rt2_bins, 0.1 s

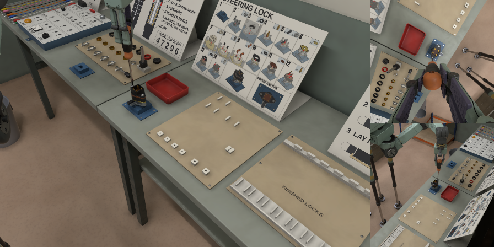R 669 9 255, 0 0 -100, -93 -36 0, 31. Base. Camera 154 -678 682, 55 49 -68, 66 -75 0

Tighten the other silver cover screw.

0 127 128 128 128 128 172 208 128 128 128
